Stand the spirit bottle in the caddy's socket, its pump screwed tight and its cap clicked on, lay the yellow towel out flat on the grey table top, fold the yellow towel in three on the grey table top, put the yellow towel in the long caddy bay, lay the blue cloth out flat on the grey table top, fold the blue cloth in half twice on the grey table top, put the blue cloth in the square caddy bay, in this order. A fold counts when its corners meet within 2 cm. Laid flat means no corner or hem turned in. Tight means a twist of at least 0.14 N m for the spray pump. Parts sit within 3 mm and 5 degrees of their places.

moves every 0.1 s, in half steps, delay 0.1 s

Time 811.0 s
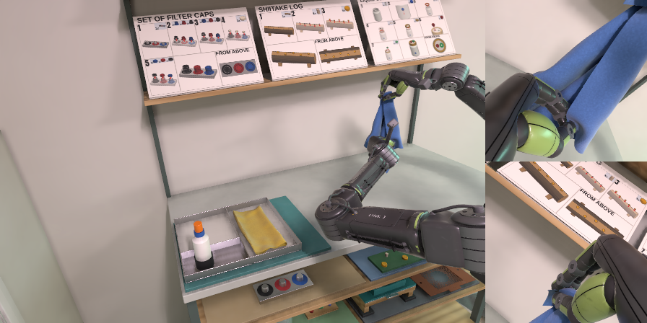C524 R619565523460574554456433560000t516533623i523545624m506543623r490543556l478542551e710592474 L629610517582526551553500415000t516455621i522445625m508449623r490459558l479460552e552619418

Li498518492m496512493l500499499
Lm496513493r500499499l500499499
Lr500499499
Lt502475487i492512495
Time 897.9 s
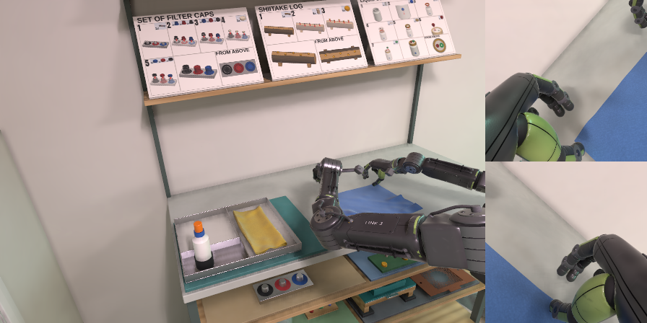C524 R627666551480592535454460579031t515524625i524570625m506570625r490540566l479539559e704635463 L573655521502597525489525404043t515482624i524424625m506424625r490460566l479461560e547621413

L534488434479510504500e482482490
L536490434477510502500t500503500i500497500m500497500
Rt500496500 L538492436479512501500
L538498438479512501500t500503500i500498500m500498500
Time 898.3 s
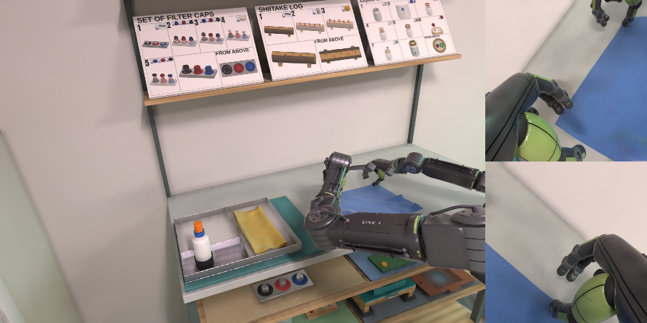C524 R627666551480592535454460580031t515524625i524570625m506570625r490540566l479539559e704635463 L580652507501600510481510402050t515485624i524421625m506421625r490460566l479461560e543618410

L538502441477512505500
R501500499 L542504443474514508500t500502500i500498500m500498500
L546506444473514507500
L542512448474514508500t500502500i500498500
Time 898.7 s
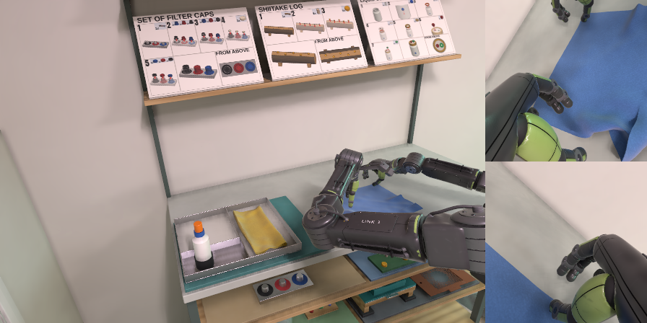C524 R627666551480592535454460580031t515524624i524570625m506570625r490540566l479539559e704635463 L588653493497600493472493404054t515488624i524419625m506419625r490460566l479461560e542617410

L532516461477512508500
L523520472479510507500
L512526483483504505500
Rt499496501 L506526489489502503500
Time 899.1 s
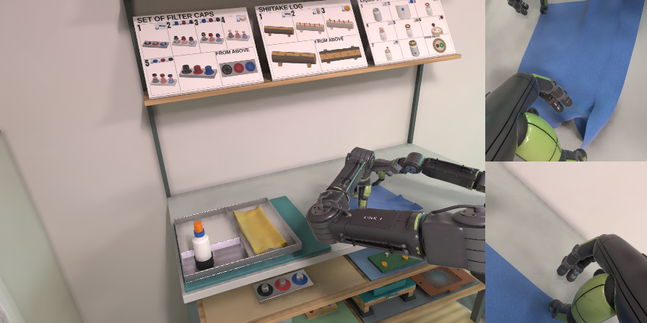C524 R627666551480592535454460580031t515524624i524570625m506570625r490540566l479539559e704635463 L595657484490597477465475410057t515489624i524417625m506417625r490460566l479461560e545616413

L502516493
L500504497499500501500
hold
Rt499497501
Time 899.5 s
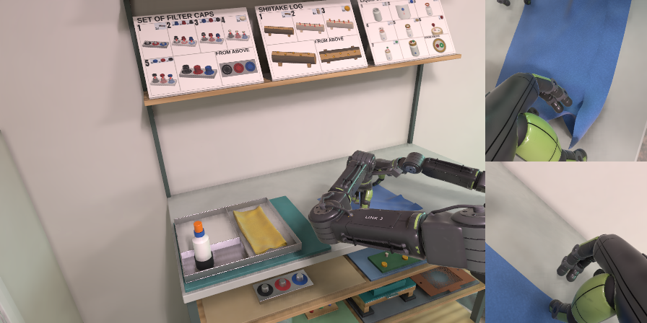C524 R627666551480592535454460579031t515524624i524570625m506570625r490540566l479539559e704634463 L595661482489595472464469412058t515490624i524417625m506417625r490460566l479461560e547617414

L501498499
L504502499
L507508499
Rt499496500 L507512496
L504514490
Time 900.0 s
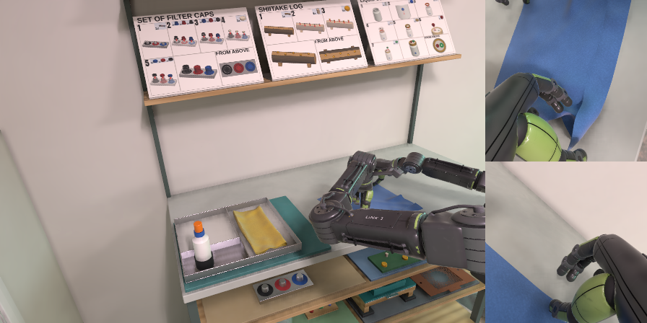C524 R627666551480592535454460579031t515524625i524570625m506570625r490540566l479539559e704634463 L596662482489595472464469412058t515490624i524417625m506417625r490460566l479461560e547618415

L499512484
L495506477e486500486
Rt498496500 L492502474500498500500
L492498474500496500500
